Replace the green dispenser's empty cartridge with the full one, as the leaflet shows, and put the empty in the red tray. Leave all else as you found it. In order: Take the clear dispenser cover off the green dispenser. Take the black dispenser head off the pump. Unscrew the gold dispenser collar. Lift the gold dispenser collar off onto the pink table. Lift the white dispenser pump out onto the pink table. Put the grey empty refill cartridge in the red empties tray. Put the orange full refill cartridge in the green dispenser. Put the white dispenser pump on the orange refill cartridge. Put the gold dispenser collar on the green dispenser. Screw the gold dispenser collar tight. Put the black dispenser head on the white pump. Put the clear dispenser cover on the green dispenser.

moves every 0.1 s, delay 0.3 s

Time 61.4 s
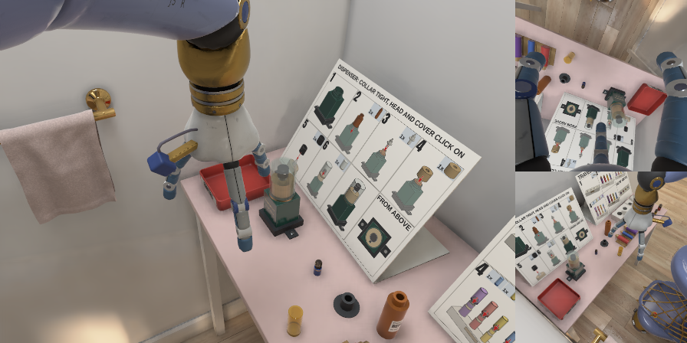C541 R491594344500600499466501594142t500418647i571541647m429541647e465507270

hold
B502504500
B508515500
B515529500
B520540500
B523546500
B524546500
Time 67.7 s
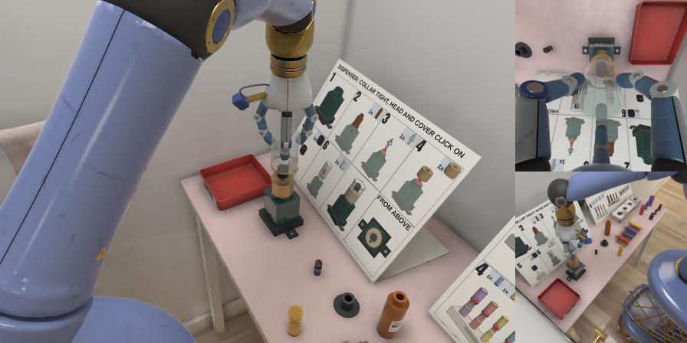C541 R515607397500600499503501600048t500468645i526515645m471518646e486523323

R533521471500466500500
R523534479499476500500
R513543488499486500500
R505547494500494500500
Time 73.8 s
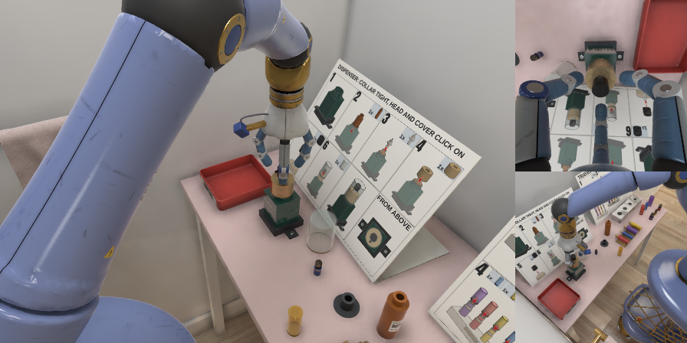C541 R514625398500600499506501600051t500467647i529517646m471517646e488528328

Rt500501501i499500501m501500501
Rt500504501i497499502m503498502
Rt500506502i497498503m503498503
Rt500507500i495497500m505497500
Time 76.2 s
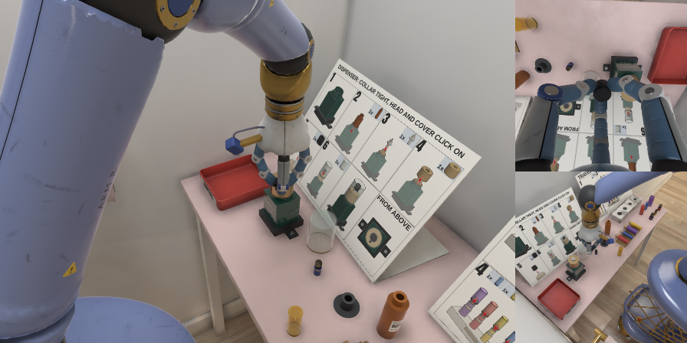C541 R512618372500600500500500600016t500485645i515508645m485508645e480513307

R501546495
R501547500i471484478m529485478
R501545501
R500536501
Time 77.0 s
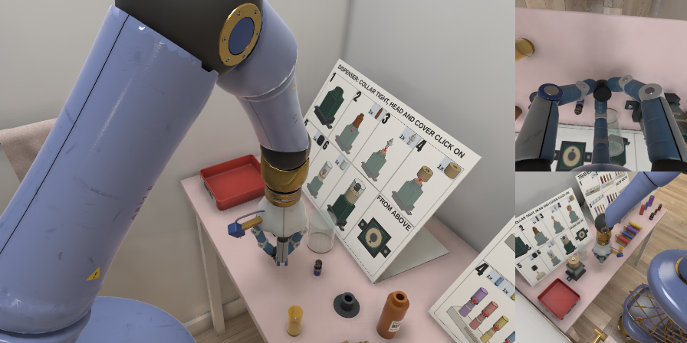C541 R512650363499600498498502600016t500485644i515508645m486508645e492523316

hold
R500501500
R500507499
R500513498
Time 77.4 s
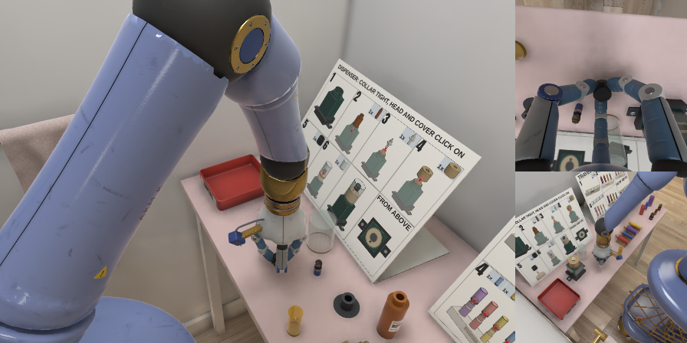C541 R512653363499600499498501600016t500485644i515508645m486508645e493525318

R500513498i470485477
R500510499
R500505499
Rt500521488m530485478
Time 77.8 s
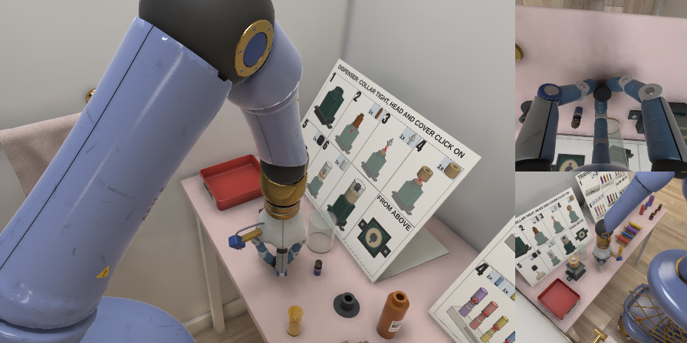C541 R512657363499600499498501600016t500485644i515508645m486508645e494527320

hold
hold
Rt500511495i483491491m517492491
Rt500500499i499500500m501500500
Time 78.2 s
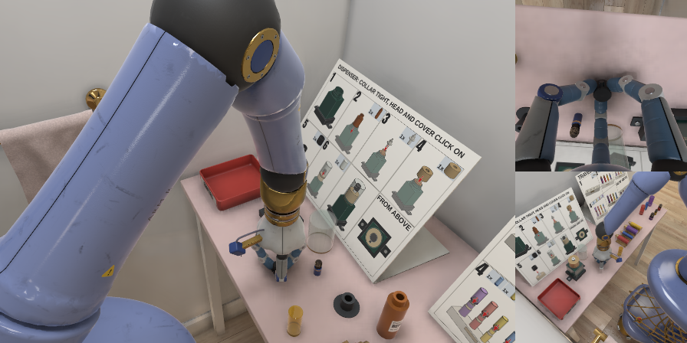C541 R512659362499600499498501600016t500485644i515508645m485508645e495528321

Rt500499500i501500500m499500500
Rt500499500i501501500m499501500
Rt500499499i501501499m499501499
Rt500498499i501501499m498501499
Rt500489500i508505500m492505500
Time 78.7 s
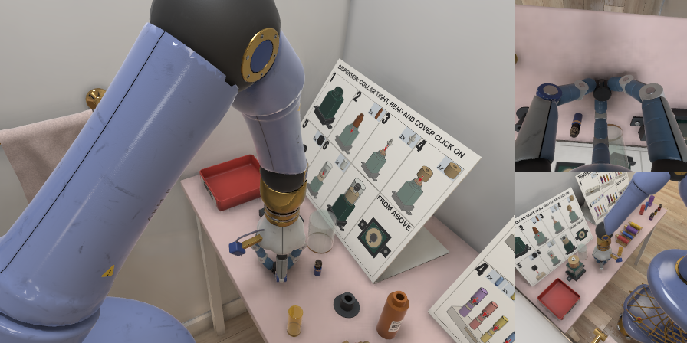C541 R512659362499600499498501600021t500483645i517509646m484509646e495528321

Rt500483502i514508501m487508501
Rt500480502i517510501m483510501
Rt500485501i513507501m487508501
hold
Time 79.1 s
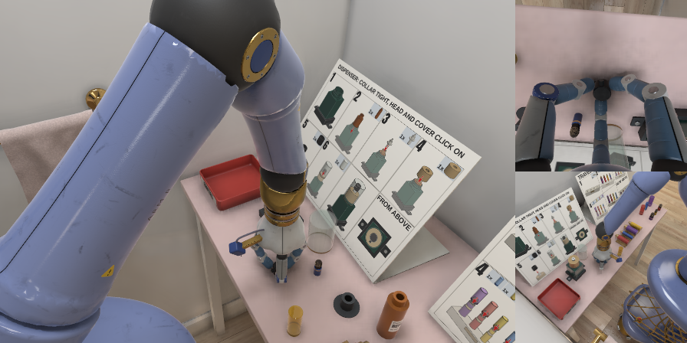C541 R512659362499600499498501600031t500477645i521512645m479512645e495528321

hold
Ri501501500
hold
R500494500
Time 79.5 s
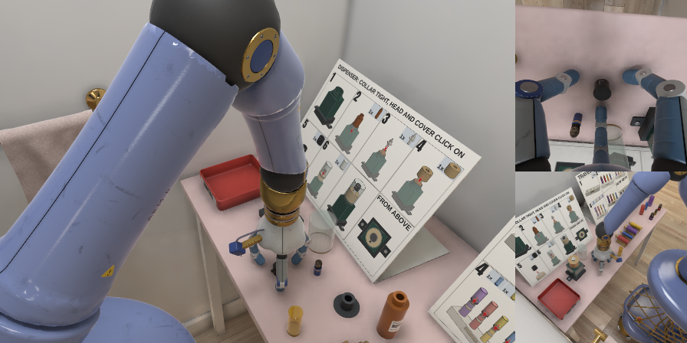C541 R512659362499600499498501600066t500459646i536520646m465521646e495528321

R499483500
R500471499
R501462500
R501457501500500500500
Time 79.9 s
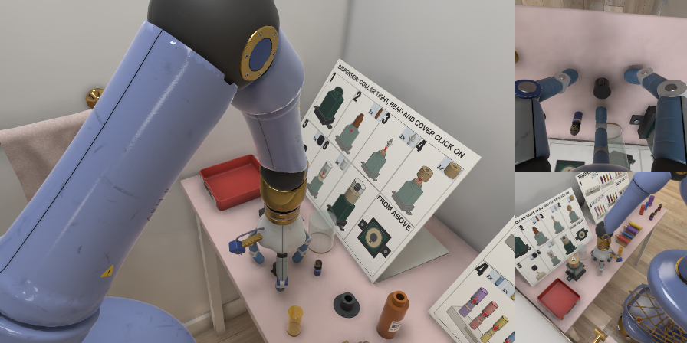C541 R512657362499600499498501600067t500458646i536521646m464521646e494527320

R499456501
R499455501500502500500
R500454502500505500500
R501460506500517501500
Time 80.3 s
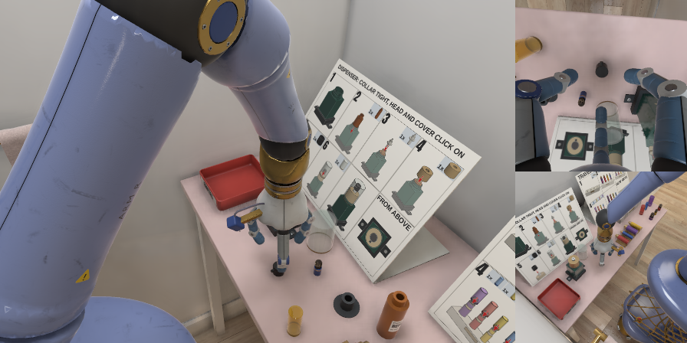C541 R512641362500600499498501600067t500458646i536521646m464521646e489519313

R502469512499534501500
R502479517499546501500
R501488519500550500500
R501494519500552500500
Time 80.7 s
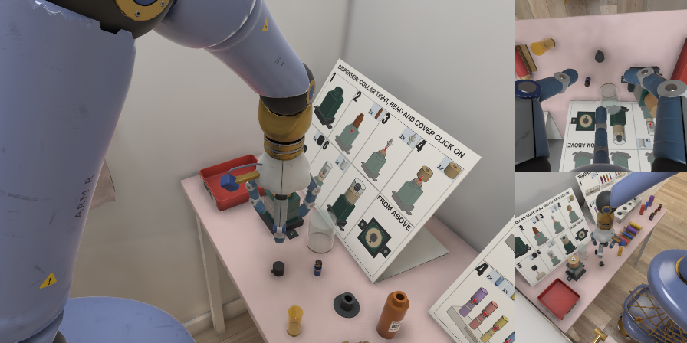C541 R512623364500600500517500599067t500458646i536521646m464521646e480512306

R501497519500552500500
R501499520500552500500
R501500519500552500500
R501500519500552499500
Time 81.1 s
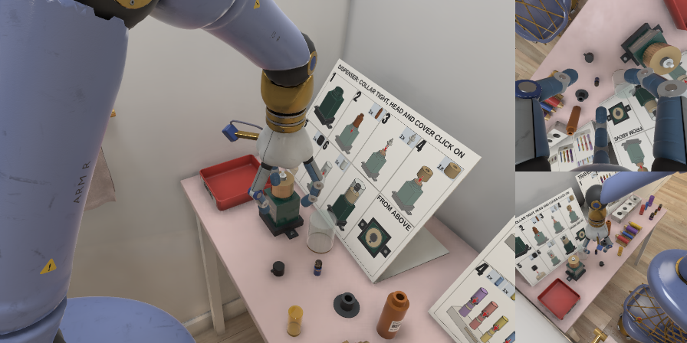C541 R512618372499600499579502561067t500458646i536521646m464521646e477513311

R501500519501552499500
R501499519501553499500
R502499519500552500500
R502500520500552500500
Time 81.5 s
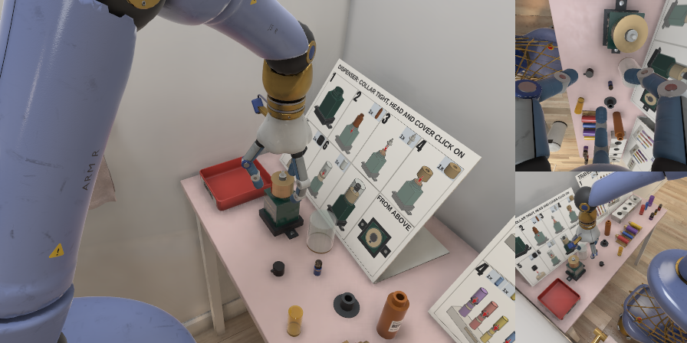C541 R513618380499600500599501489067t500458646i536521646m464521646e476516318

R501500519500552500500
R501500519501552499500
R502501518501552499500
R502507517500546499500
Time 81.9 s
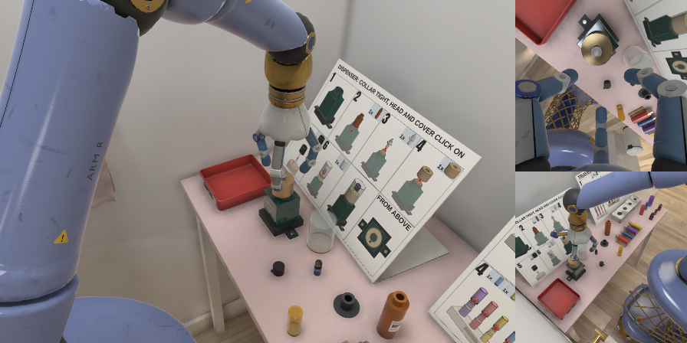C541 R513618388499600500563501422067t500458646i536521646m464521646e474519326

R501515514500537500500
R500523508500523500500
R501530503500510500500
R500529501
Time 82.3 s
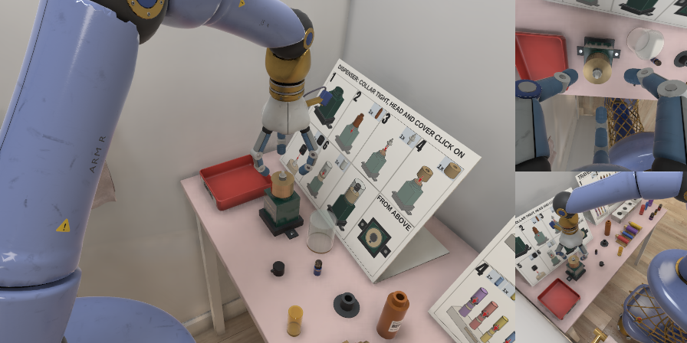C541 R513621397500600501491501400067t500458646i536521646m464521646e471526336

R499521500501500499500
R499510500
hold
hold
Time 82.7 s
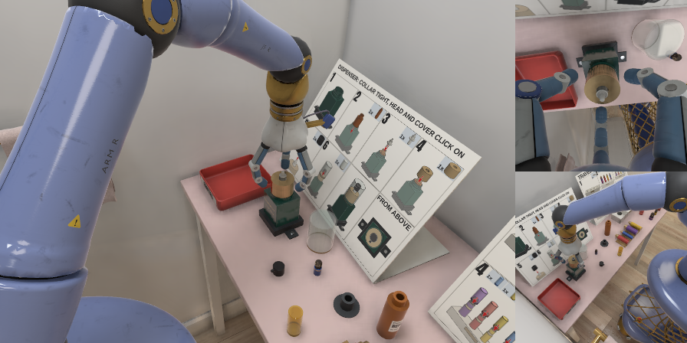C541 R513632398500600501482501402067t500458646i536521646m464521646e472530340

hold
Rt500502500i498499500m502499500
Rt500508500i493496500m507496500
Rt500511500i490494500m510494500
Rt500511500i490494500m510494500
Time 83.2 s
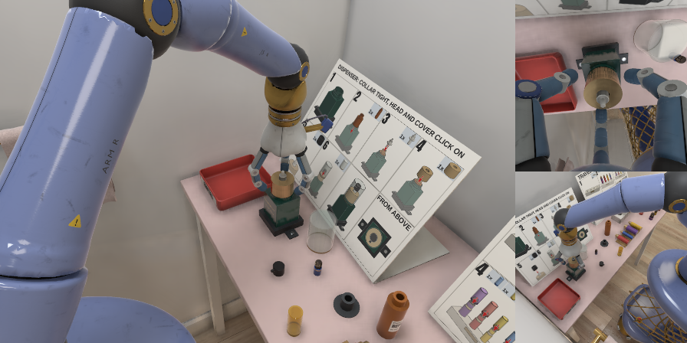C541 R513633398501600501482501402067t500458646i536521646m464521646e472530340

Rt500505500i496498500m504498500
Rt500505498i491495497m508495497
Rt500514494i479488490m519489490
Rt500524489i468481481m531482482
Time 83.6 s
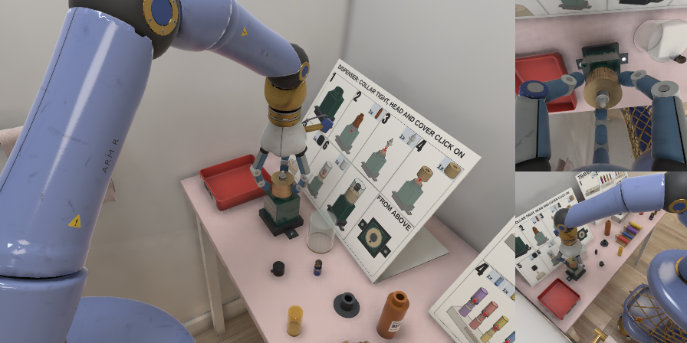C541 R513633398501600501482501402048t500469646i528516647m473516646e472530340

R500500500500499500500t500524489i466481480m532482481
R500499500500492500500i467482480
R500499500500483500500
R500499500500468500500m532484481
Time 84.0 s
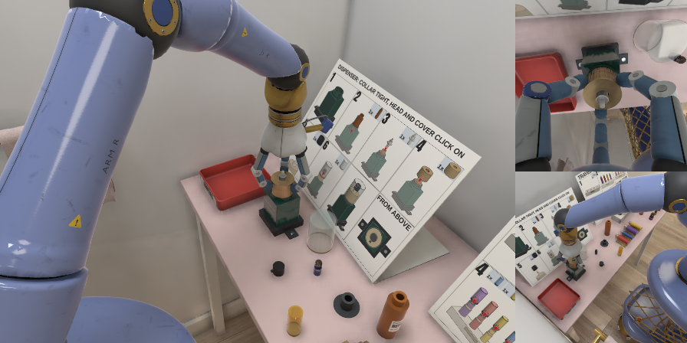C541 R513633398501600501483501401041t500473645i527515646m475514645e472530340

R499499500500454500500i471479481m534487481
R499499500500447500500e515498491
R499499500500446500500i473477482m536489481
R499499500500446500500
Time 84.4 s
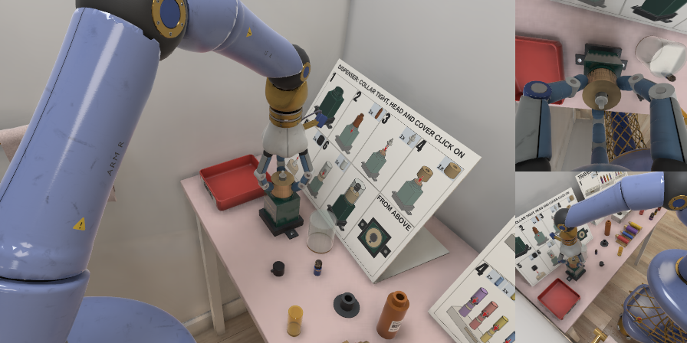C541 R514633398500600501517501401041t500473645i523518645m472510645e474530339

R499499500500446500500
R500499501500447500500i469480481m533486481
R500499501500447500500
R500499501500447500500
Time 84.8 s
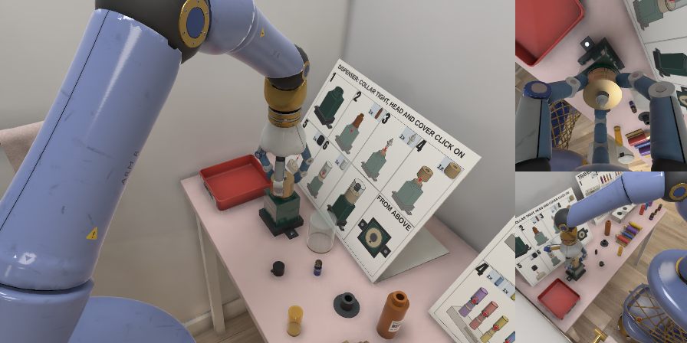C541 R513633397500600501582501443041t500473645i526515646m475514645e479529336

R500499501500447500500
R500500501500446500500
R500500501500447501500
R500500502500447501500
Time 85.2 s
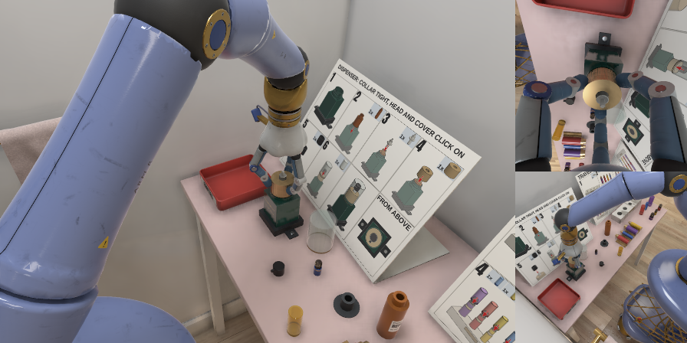C541 R514633397499600500598501518041t500473645i526515646m475514645e484530333

R499500502500446500500
R499500502500446500500
R499500502500447500500e515507492
R499500502500447500500
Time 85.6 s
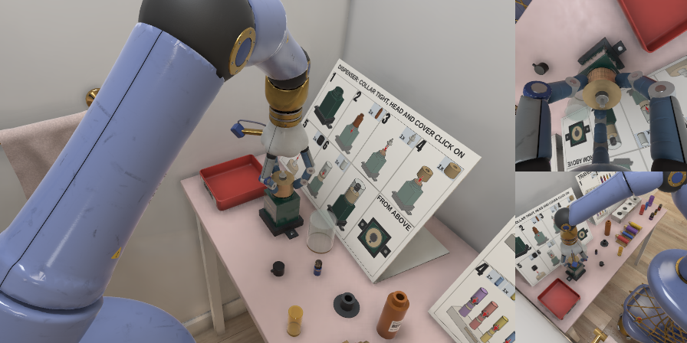C541 R514633397499600499557501582041t500473645i526514646m475513645e490531330

R498500502500447501500
R498500501500446501500i469482481m533487481
R498500501500446500500
R498500501500447500500
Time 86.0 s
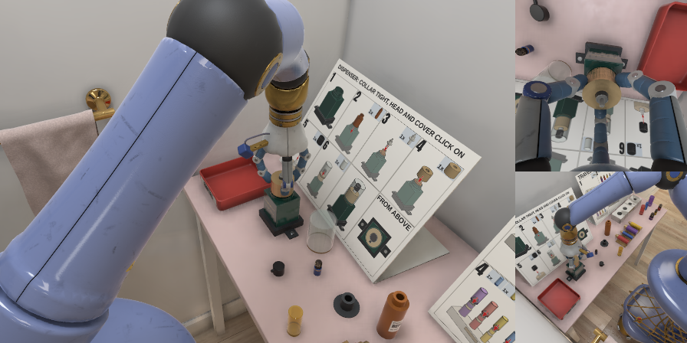C541 R514633397500600499472501596041t500472645i526514646m475513645e497534326

R498500501500447500500
R498500501500447500500
R497500500500447500500
R498500500500447501500i467483481m532487482
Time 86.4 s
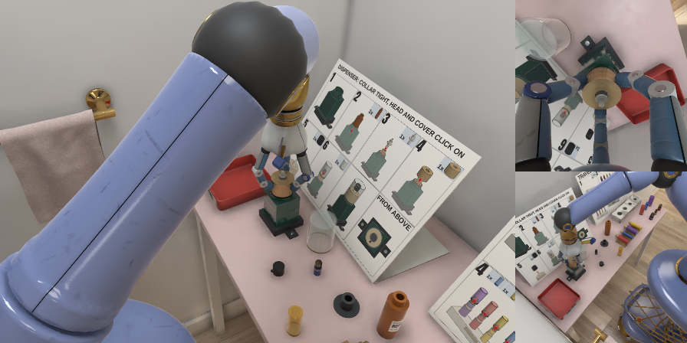C541 R514633398501600499412502547041t500472645i526513646m476514645e502537324

R498500500500449501500e514512494
R498500500500461500500
R498500500500475500500
R498500500500488500500
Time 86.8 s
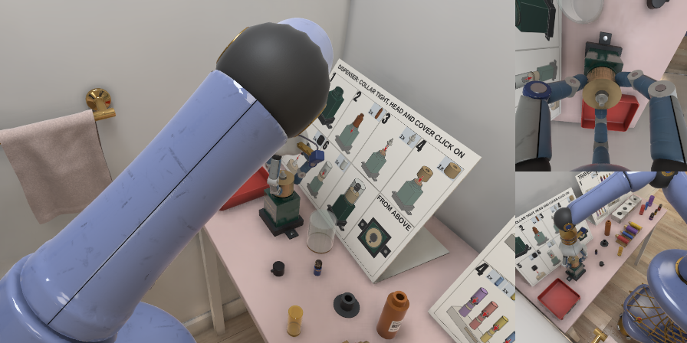C541 R514633398501600500402501481041t500472645i527513646m476514645e505540322

hold
hold
Rt500518492i474487487m525489488
Rt500506498i490495497m509496497
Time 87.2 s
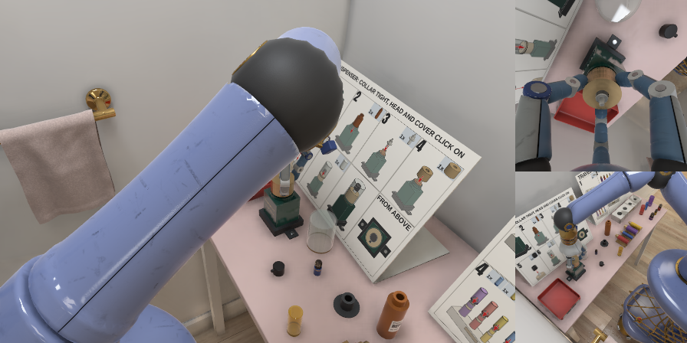C541 R514633398502600500413502450041t500472645i527513646m476514645e508542321

Rt500499500i500500501m499500500
Rt500499500i501500500m499501500
Rt500499500i501501500m499501500
Rt500499500m499502500
Rt500495500i504504500m495504500
Rt500492501i505505500m493504501
Rt500492501
Rt500496501i502502500m496502501
R500500500500502500500i500501500
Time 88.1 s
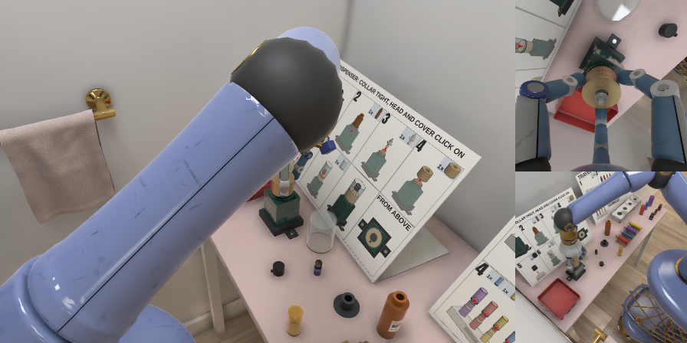C541 R513633398501600500413501451051t500467646i531516646m472517646e508542321

R500500500500511500500
R500500500500523500500
R500499500500538500500
R500499500500549500500
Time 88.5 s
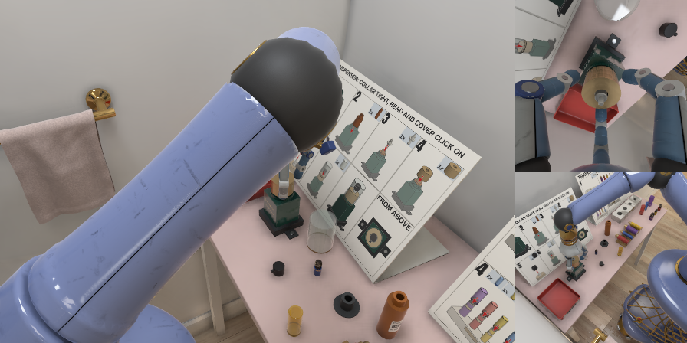C541 R513633398501600500412501453061t500461647i534519647m467519647e508542321

R500499500500553500500
R500499500500553500500
R500499499500554500500
R500499499500554500500e490493504
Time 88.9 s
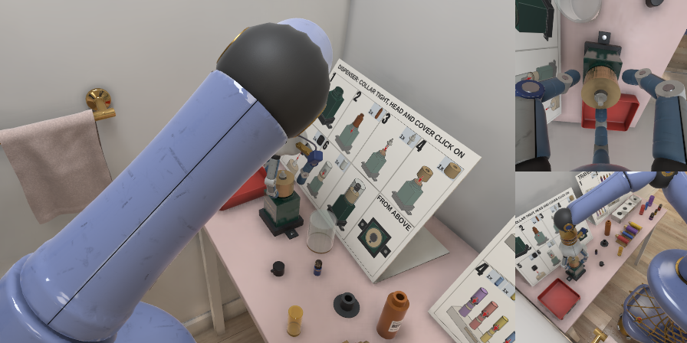C541 R513633398501600499401501511061t500461647i534519647m467519647e503538323

R500499499500553500500
R500499500500553500500
R500500500500554500500
R500500500500554500500
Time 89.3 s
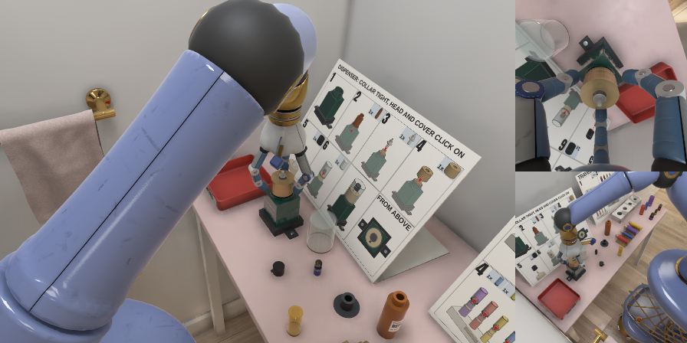C541 R514633398501600499439501579061t500461647i534519647m467519647e498535325

R500500500500554500500
R500499500500553500500
R500499500500554500500
R500500500500554500500
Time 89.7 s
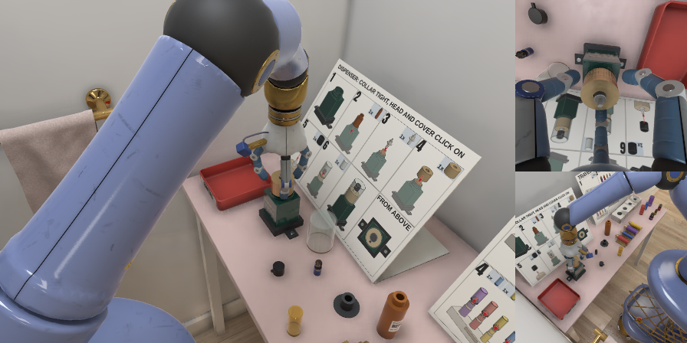C541 R514633398500600499514501599061t500461647i534519647m467519647e493532328

R500500500500554500500
R500500500500554500500
R500500500500553500500
R500500500500554499500e490498505
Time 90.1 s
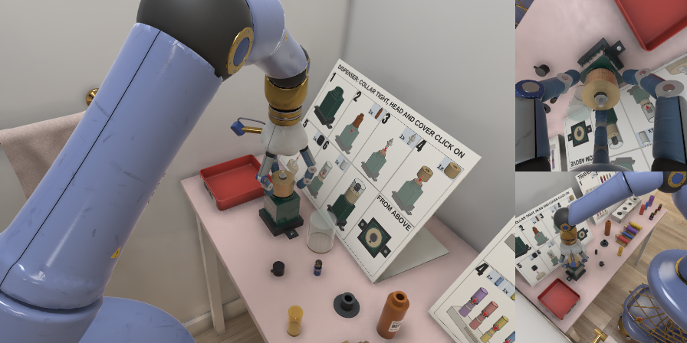C541 R514633397499600499581502559061t500461647i534519647m467519647e487530331

R500500499500554499500
R500499499500554500500
R500499500500553500500
R500499500500553500500
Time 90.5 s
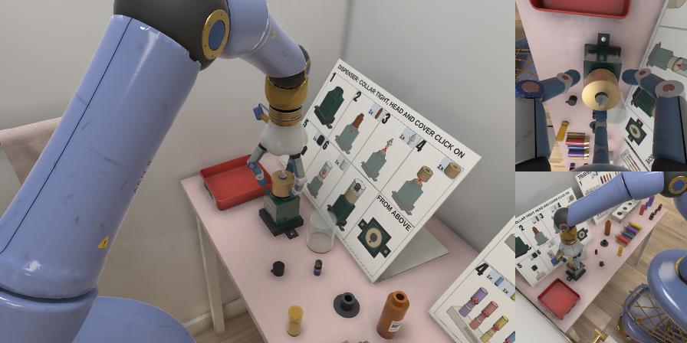C541 R514633397499600500600501494061t500461647i534519647m467519647e484530333

R500500500500554500500
R500500500500554500500
R500500500500554499500
R500500500500550499500
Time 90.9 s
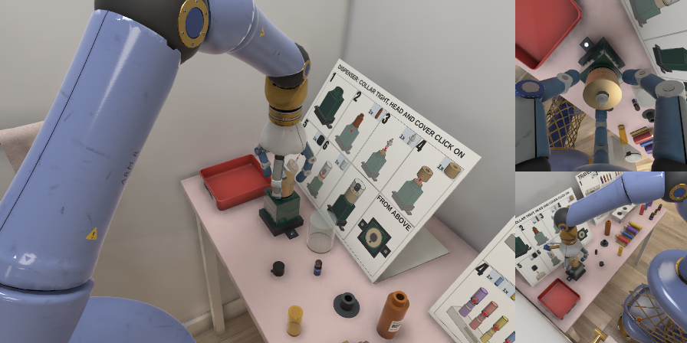C541 R513632397499600501565501424061t500461647i534519647m467519647e479529336

R500500500500531500500
R500500500500511500500
hold
hold
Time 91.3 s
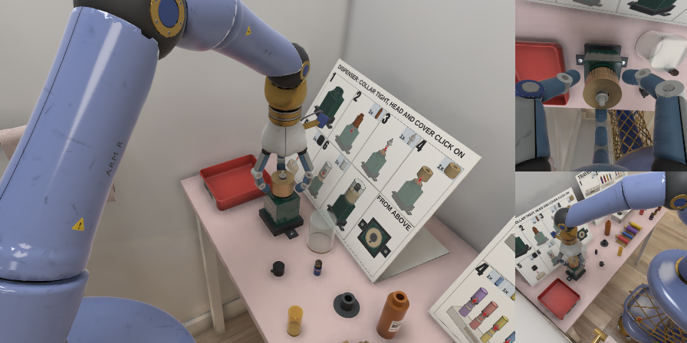C541 R513633397501600501492502400061t500461647i534519647m467519647e473530339

Rt500503500i498499500m502499500
Rt500508500i493496500m507496500
Rt500512500i490494500m510494500
Rt500511500i490494500m510494500
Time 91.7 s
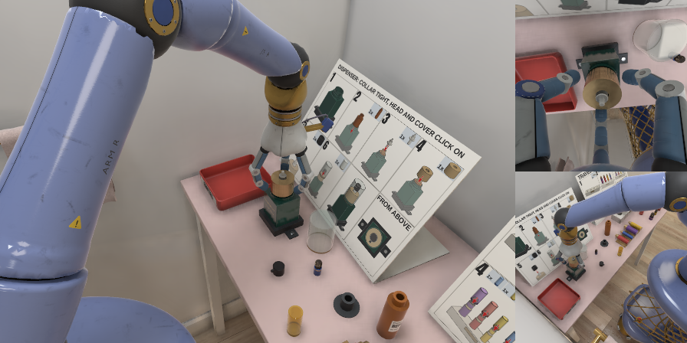C541 R513633398501600501482502402061t500461647i534519647m467519647e472530339

Rt500507498i491495497m509495497
Rt500515493i480488490m520489490
R499500500500499500500t500524488i468482481m531482481
R499499500500492500500t500526487i467481480m532482480
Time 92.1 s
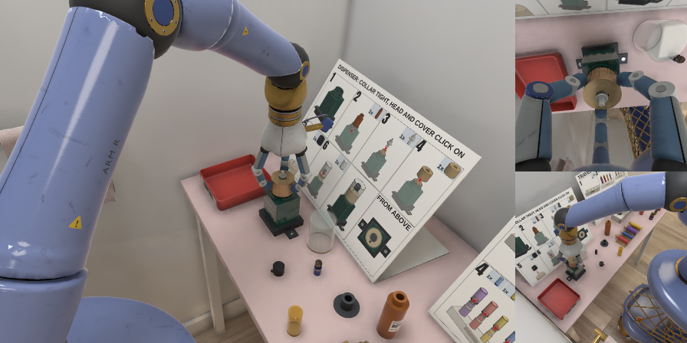C541 R513632398501600501482502402044t500471647i527515647m474515647e472530339

R499498500500483500500i467481479m532482479
R500498500500468500500
R500498500500455500500i466481479
R500498499500448500500m533482479
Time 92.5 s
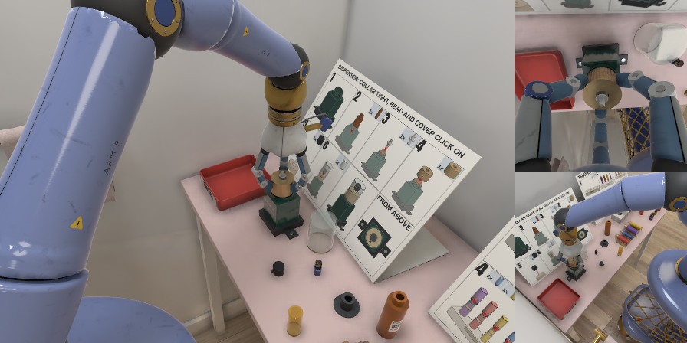C541 R513633398501600501495501400041t500473646i526515646m476514646e473530339

R500498499500446500500
R500498500500446501500
R500498500500447501500
R500498500500447500500
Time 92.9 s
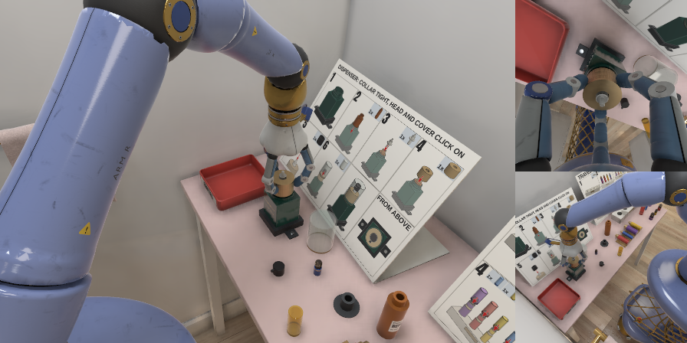C541 R513633397500600501562501421041t500473645i526515646m475514646e477529336

R500498500500446500500
R500498501500447500500e516502491
R500499501500447500500
R500498501500446500500
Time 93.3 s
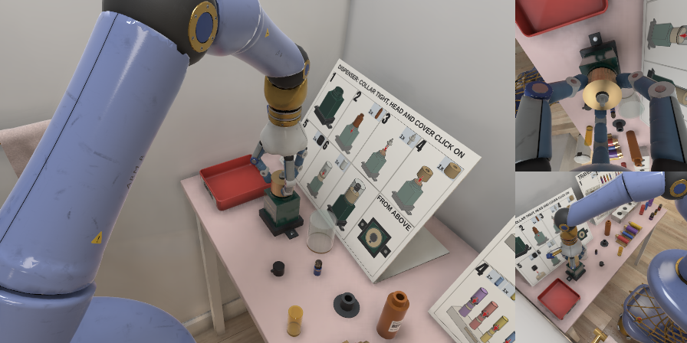C541 R514633397499600500598501479041t500473645i526515646m475513646e481529334

R500498501500447501500m534484479
R500499501500447501500
R499499501500447500500
R499499501500447500500
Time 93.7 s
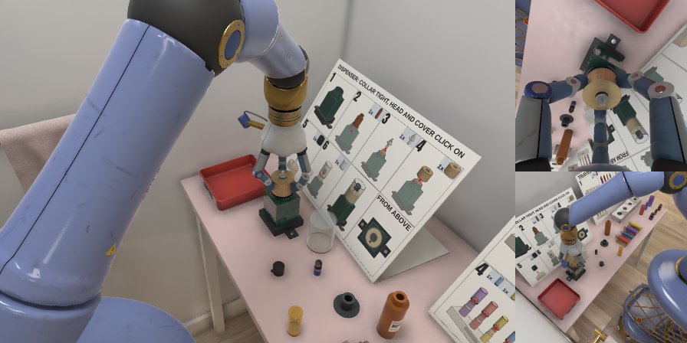C541 R514633397499600499584501555041t500473646i525515646m474513646e487530331

R499499501500446500500
R499499501500447501500
R499499501500447501500
R498499501500447500500
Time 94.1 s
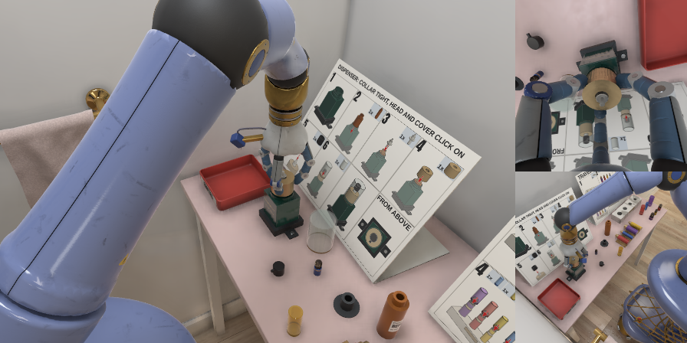C541 R514632397500600499521501598041t500472646i525515646m475513646e492532328

R498498501500447500500
R498498501500446500500i468481479m534485479
R498499501500447500500
R498499500500447500500e514510493
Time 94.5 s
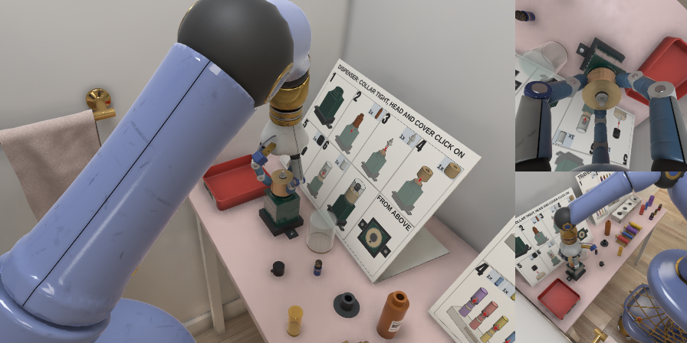C541 R514632398501600499437502578041t500472646i525514646m475513646e499535325

R498499500500446501500
R498498500500446501500
R498498500500449500500
R498498500500461500500
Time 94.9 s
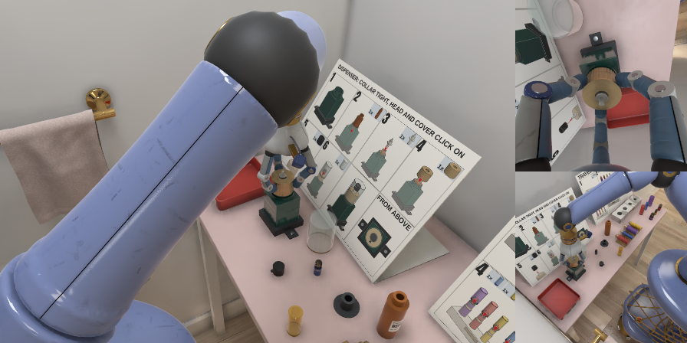C541 R514632398501600499402501520041t500472646i526514646m475514646e503538323

R498498499500475500500
R498498499500487500500i466483480m533484480
hold
hold
